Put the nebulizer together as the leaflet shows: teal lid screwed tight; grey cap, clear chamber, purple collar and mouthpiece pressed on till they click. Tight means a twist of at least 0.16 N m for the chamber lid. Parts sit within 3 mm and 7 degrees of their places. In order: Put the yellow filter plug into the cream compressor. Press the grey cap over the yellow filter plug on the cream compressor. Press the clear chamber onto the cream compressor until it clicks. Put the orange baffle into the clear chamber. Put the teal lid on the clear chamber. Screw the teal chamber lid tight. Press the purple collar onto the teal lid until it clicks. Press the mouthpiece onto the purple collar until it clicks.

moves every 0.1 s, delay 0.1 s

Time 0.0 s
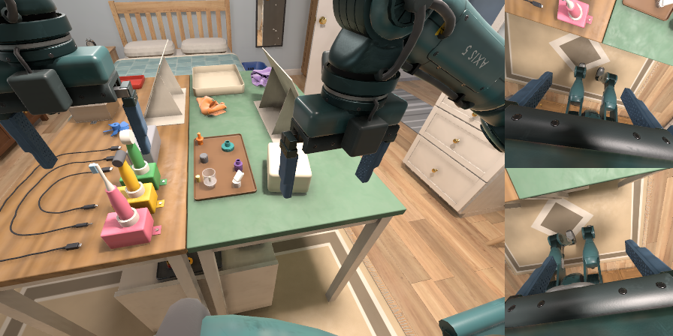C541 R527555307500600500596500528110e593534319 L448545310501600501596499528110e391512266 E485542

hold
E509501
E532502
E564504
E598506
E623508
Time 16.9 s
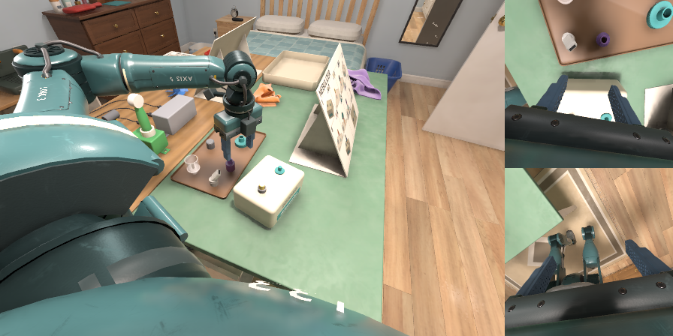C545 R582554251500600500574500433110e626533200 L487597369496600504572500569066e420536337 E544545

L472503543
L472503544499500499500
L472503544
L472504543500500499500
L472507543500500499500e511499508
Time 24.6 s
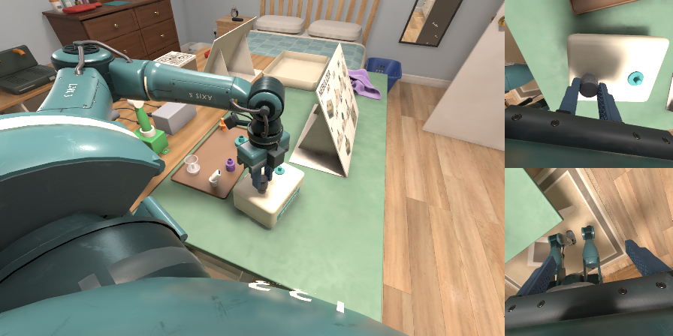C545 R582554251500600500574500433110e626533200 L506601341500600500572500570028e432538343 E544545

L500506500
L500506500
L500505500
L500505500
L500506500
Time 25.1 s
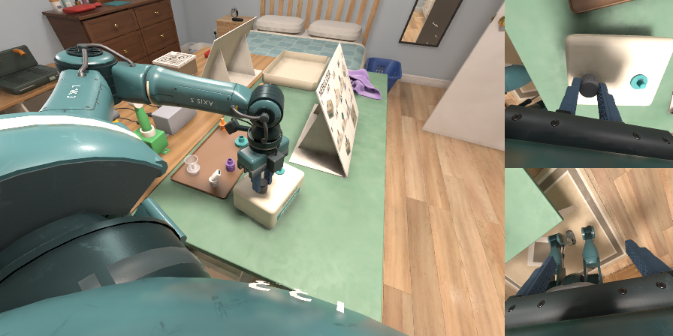C545 R582554251500600500574500433110e626533200 L506604341500600500572500570028e432538343 E544545

hold
L500500500
hold
hold
hold
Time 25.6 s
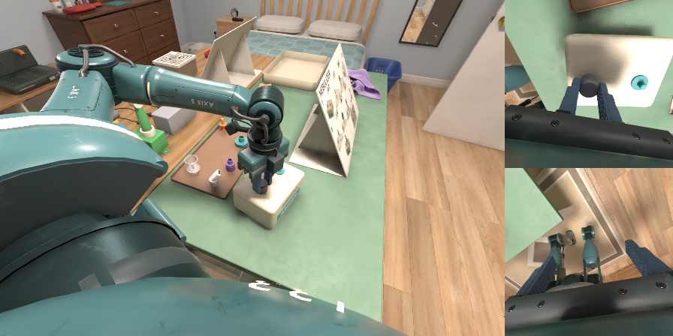C545 R582554250500600500574499433110e626533200 L506604341500600500572500570028e432539343 E544545

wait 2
L500501500
L500504500
L500506500
L500508500
L499510500
L499512500
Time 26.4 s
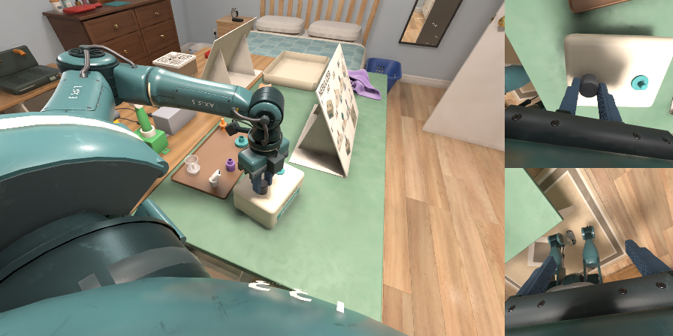C544 R582554251500600500574500433110e627533201 L506605341500600500572499569028e432539344 E544545

L500500500
hold
hold
hold
hold
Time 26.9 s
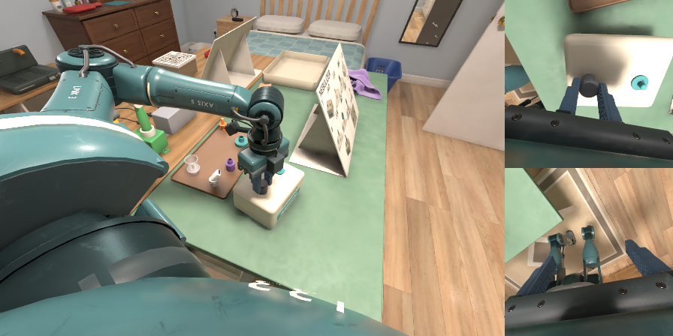C545 R582554250500600500574499433110e626533200 L506604341500600500572499569028e432539343 E544545

hold
hold
L500499500
hold
hold
L500498500500500501515
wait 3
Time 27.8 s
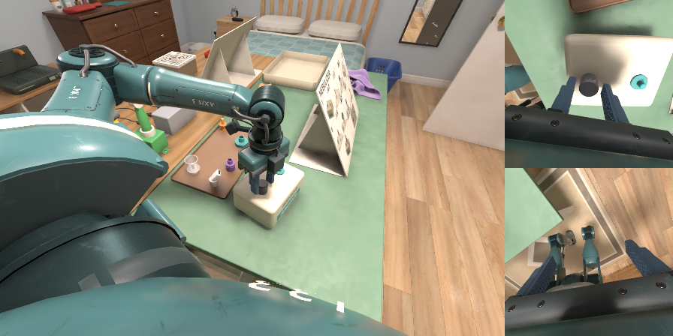C545 R582554251500600500574500433110e626533200 L506604341500600501572500569043e432539343 E544545

L499497500
L499489500
L493482504499500500535
L483477512
L471481520
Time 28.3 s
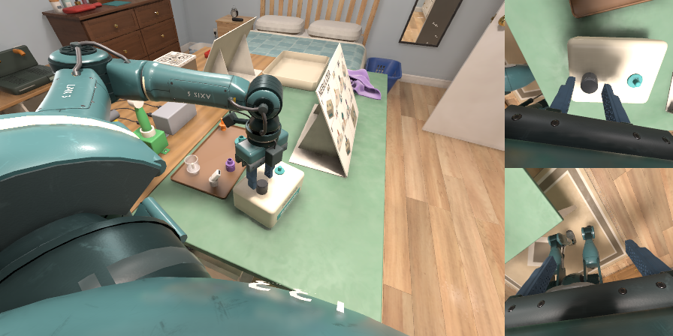C545 R582554251500600500574500433110e626533200 L503597343500600500572500569053e428537341 E544545

L461493527
L456503531
L454506531
L454505531
L454505531
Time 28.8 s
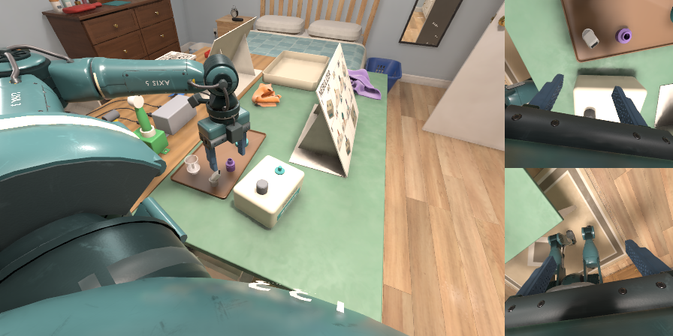C545 R582554250500600500574500433110e626533200 L482596357500600499572500569078e413536331 E544545

L455505531
L454506532
L458511529
L463520525
L474524517
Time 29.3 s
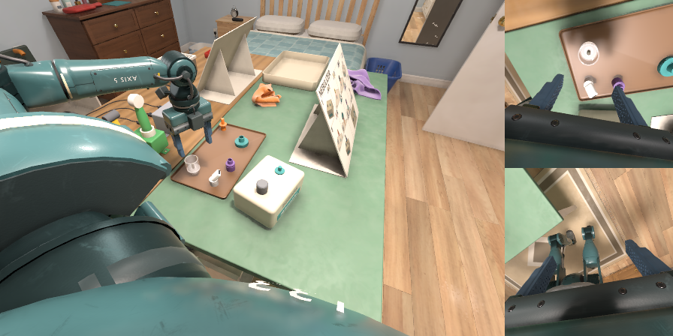C545 R582554251500600500574500433110e626533200 L455602374500600499572500569078e404535321 E544545

L487522509
L497515503
hold
hold
hold
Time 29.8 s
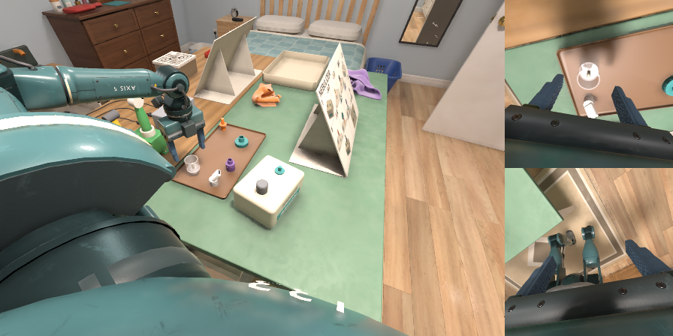C545 R582554250500600500574500433110e626533200 L452609376500600500572500569078e404535322 E544545

L500507499500500500484
L500515499500500500476
L499522500
L500524500
L500522499
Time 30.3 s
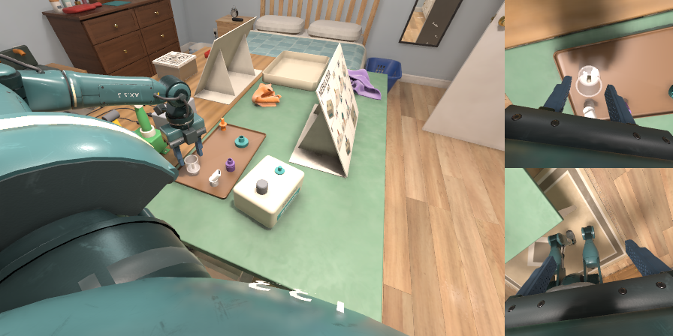C545 R582554251500600500574500433110e626533200 L452616376499600500572501569054e405535323 E544545

L500517500500500500496
L500510500
L500505500
hold
hold
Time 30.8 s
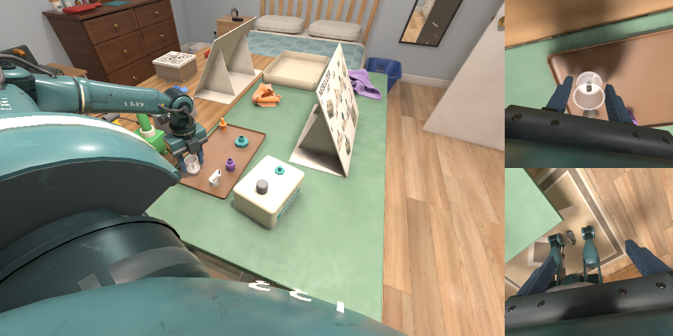C545 R582554251500600500574500433110e626533200 L452622376499600500572501569050e407536325 E544545

L500500500500500499460
L500500500500500499460
L500500500500500500460
L500500500500500500490
L500500500500500500490
L500500500500500500490
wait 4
L500492500
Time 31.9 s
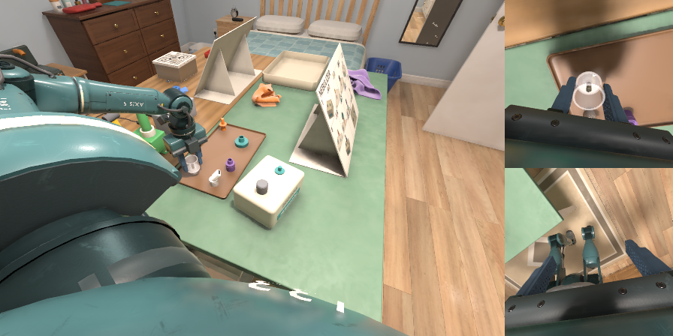C545 R582554251500600500574500433110e626533200 L452622376500600500572500569041e407536325 E544545

L500482500
L500468500
L501456500
L507450498
L516452496
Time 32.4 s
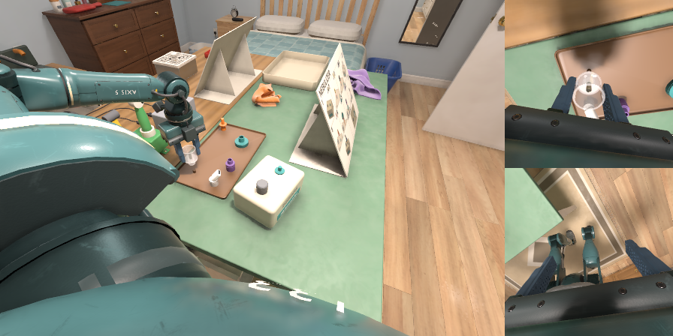C545 R582554250500600500574499433110e626533200 L452609376500600500572500569041e404534321 E544545

L532466492
L546482488
L552492487500500501500
L553494486
L554495486
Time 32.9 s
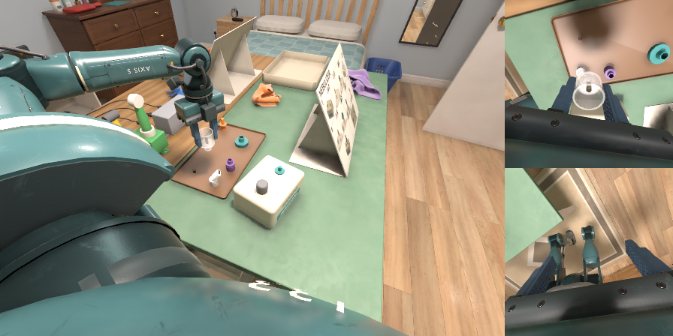C545 R582554250500600500574499433110e626533200 L473593371499600500572501569041e413536331 E544545

L554496486
L554496486e537502524
L554495486e539499522
L550495487
L545497488
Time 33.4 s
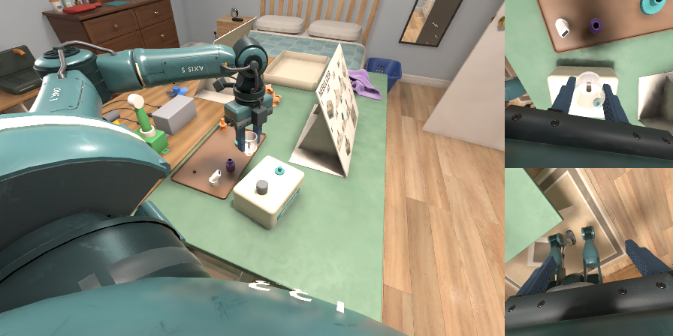C545 R582554250501600500574499433110e626533200 L503591364499600500572501569041e433538344 E544545

L533502491
L521507494
L510509497
L504508499
hold
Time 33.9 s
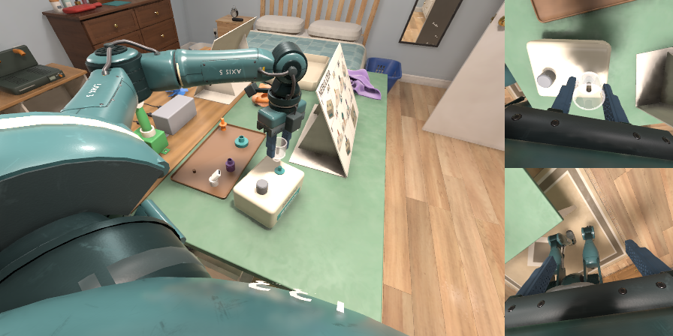C545 R582554251500600500574499433110e626533200 L516592361500600499572501569041e442539347 E544545

hold
hold
L500501500
L502502498
L503502497
L504502496
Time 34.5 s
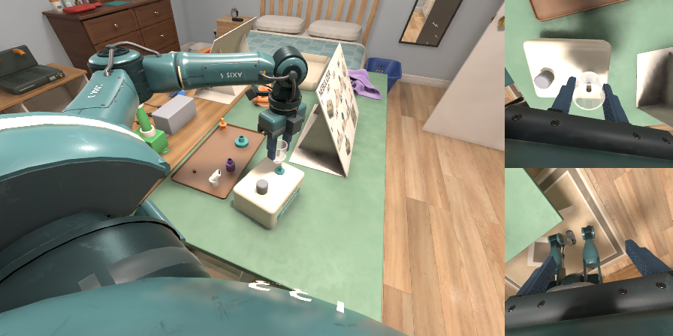C545 R582554251500600500574499433110e626533200 L517594360500600500572500569041e443540347 E544545

L504503496
L503503496
L502504497
L501505499
L500506500
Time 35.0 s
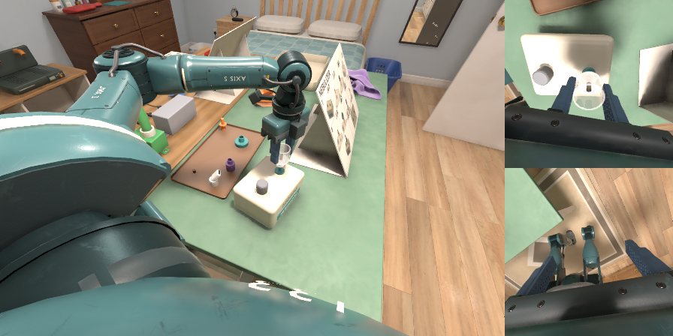C545 R582554251500600500574499433110e626533200 L518596358500600500572501569041e444541348 E544545

L500505500
L500505500
L500506500
L500506500
L500505500
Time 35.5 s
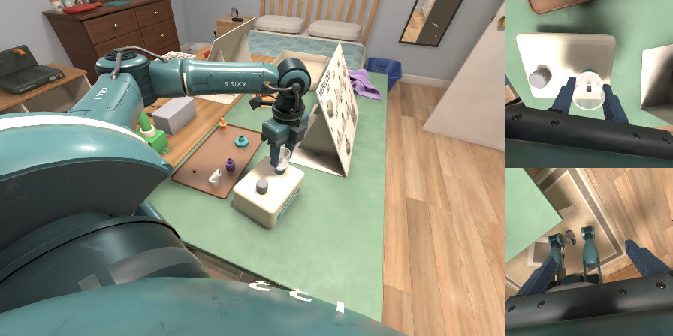C545 R582554251500600500574500433110e626533200 L518599358500600500572501569041e444542347 E544545

L500505500
L500504500
L500500500
hold
hold
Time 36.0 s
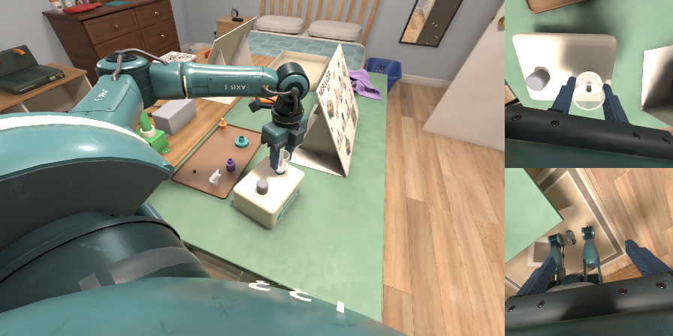C545 R582554250500600500574499433110e626533200 L518600359500600500572500569041e444542347 E544545

hold
hold
hold
L500499500
L500498500
hold
hold
L500498500500500501515
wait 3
L500497500500500500500
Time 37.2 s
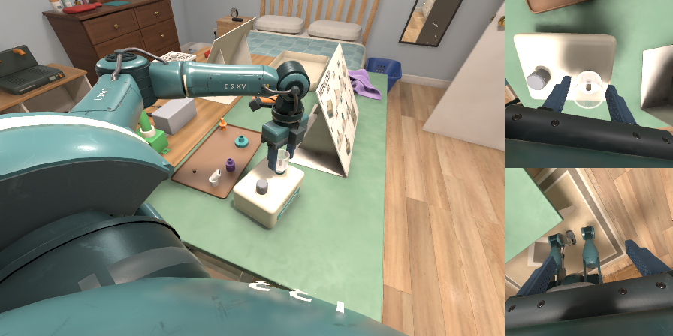C545 R582554251500600500574500433110e626533200 L518600359500600500572500569056e444542347 E544545

L500490500
L498478503500500500492
L495466507501501500500
L487470518502503501500
L477487533504507503500
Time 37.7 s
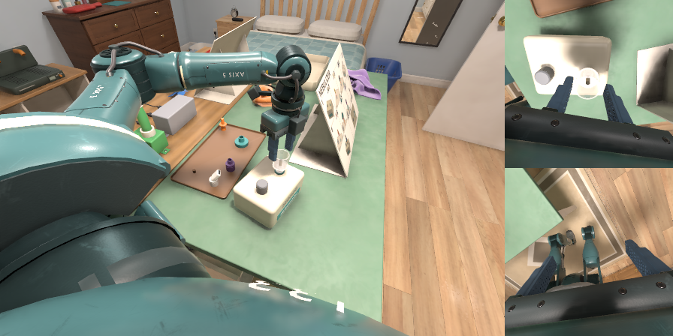C545 R582554251500600500574500433110e626533200 L517589361500600501573499568048e442538347 E544545

L470503544505510505500
L468509547506511505500
L468509546506511504500
L469509546506511504500
L469509546507511504500
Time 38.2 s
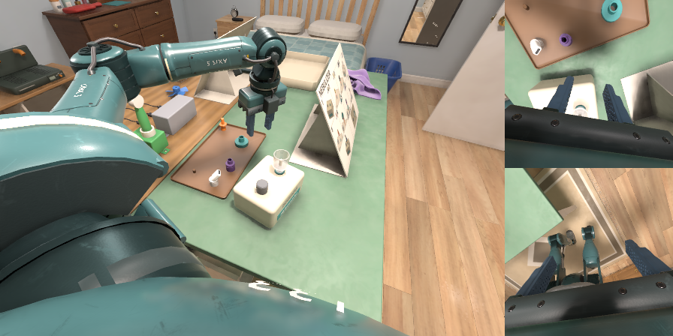C545 R582554251500600500574500433110e626533200 L500590384493599511584500554048e436538345 E544545

L469509546507511504500
L469509547507511503500
L470509547507511503500
L470509547508511502500e496498499
L470508547508511502500
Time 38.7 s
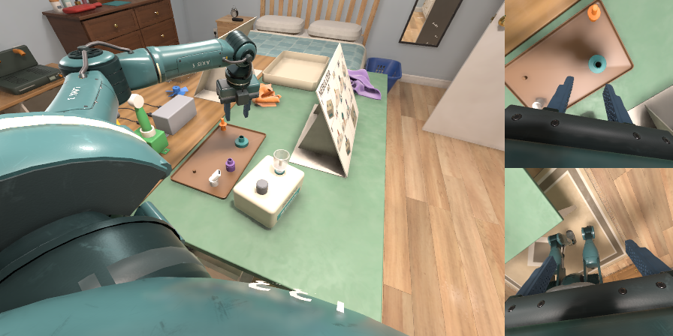C545 R582554251500600500574500433110e626533200 L484595406490597523593501537048e433539344 E544545

L472510545508510502500
L476516542507510501500
L483518533506509501500
L492516520505506501500
L499512509503503500500
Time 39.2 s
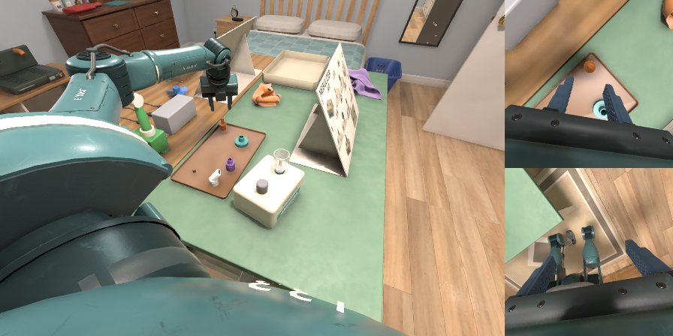C545 R582553250501600500574499433110e626533200 L469602429492593537598501519048e435541344 E544545

hold
hold
L501500500
hold
L501503501500500500484
L500508503
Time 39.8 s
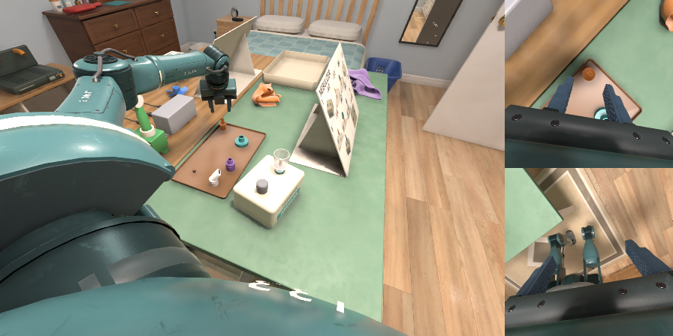C545 R582553251500600500574499433110e626533201 L469604430493592539599500517048e436542345 E544545

L500516507500500500481
L500524510
L500526510500501500500
L499520508
L499512505500500500496
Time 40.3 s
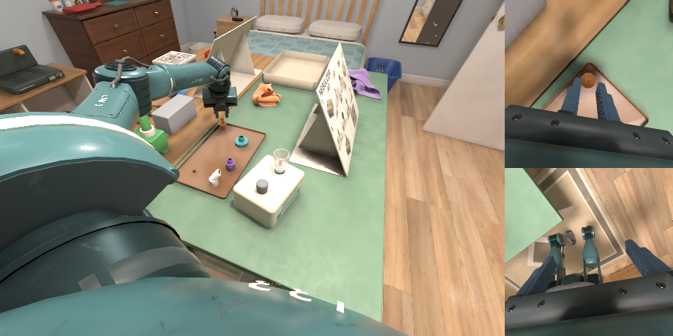C545 R582553250500600500574499433110e626533200 L468615434493592538599500516025e444547346 E544545

L500506503
hold
hold
L499500500500500500480
hold
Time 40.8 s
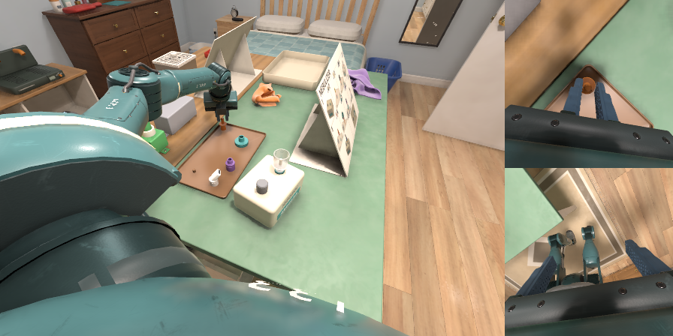C545 R582553251500600500574499433110e626533201 L468617436493592538599500517016e445548347 E544545

hold
hold
hold
hold
L500492500
L500482500
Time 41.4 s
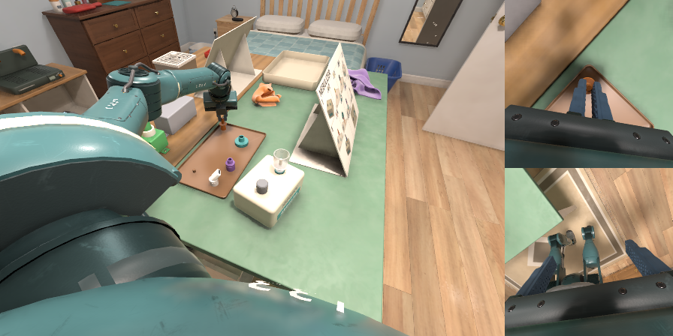C545 R582553250500600500574499433110e626533200 L468616436493592538599500517011e445547347 E544545

L501468497
L502457493
L504450487
L508452481500500500500
L516463470
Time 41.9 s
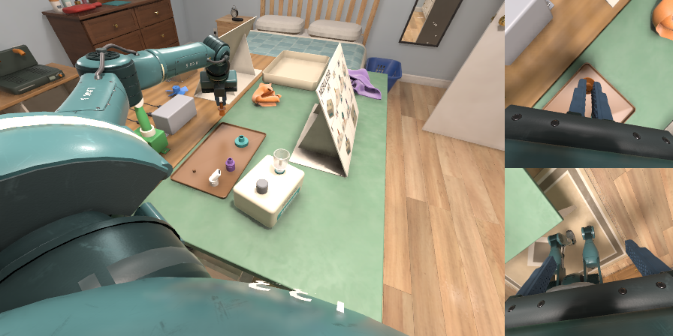C545 R582553251500600500574499433110e626533201 L470594430494592539599500516011e435539345 E544545

L524476461
L528485456
L530489454
L530491453
L530491453
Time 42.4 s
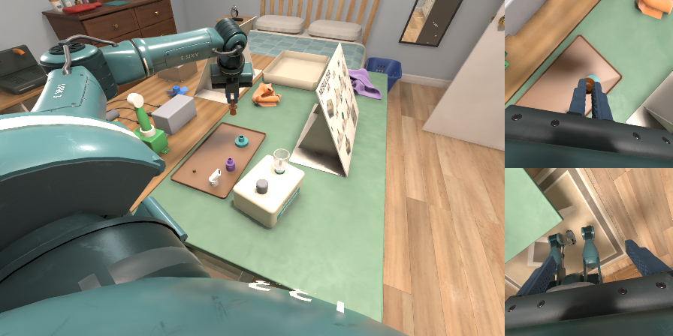C545 R582553251500600500574499433110e626533201 L485584408494592539599500516011e429536342 E544545

L530490453e503495503
L531490453e508494504
L531491453
L530491453
L530490453
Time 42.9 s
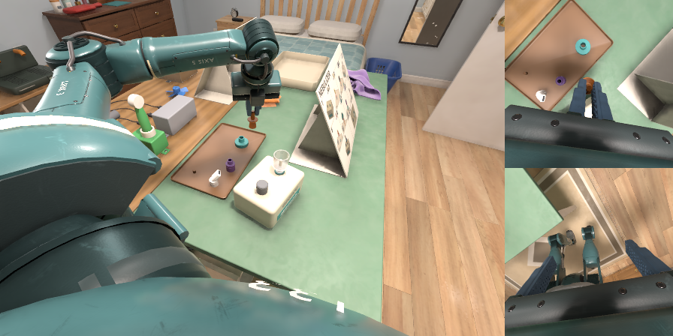C545 R582554251500600500574499433110e626533200 L502579383494592539599500517011e433535344 E544545

L530490454
L529491456500500500500
L526493460
L519499471
L512505481
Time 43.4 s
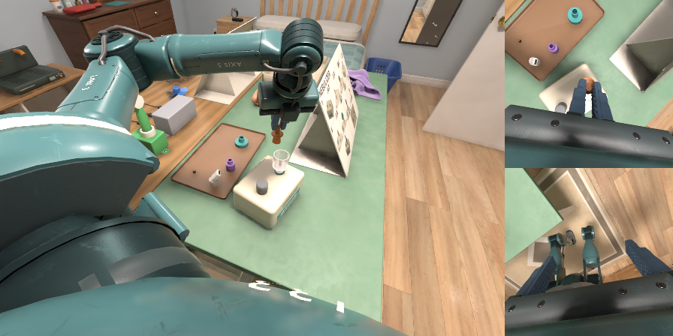C545 R582554251500600500574499433110e626533200 L517575362494592539599500517011e446534348 E544545

L506508491e507499501
L502507497
L501504499
hold
hold
